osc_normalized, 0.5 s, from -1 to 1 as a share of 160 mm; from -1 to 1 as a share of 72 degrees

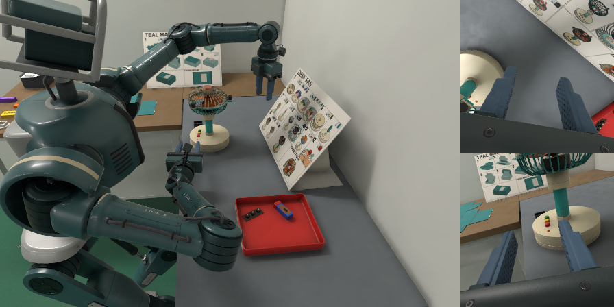R 277 182 110, 12 99 -1, 99 -12 0, 48. L 549 308 231, -1 0 -100, 47 -88 -1, 46. Base. Camera 332 -642 673, 8 80 -59, 100 -10 1

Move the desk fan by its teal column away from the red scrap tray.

done
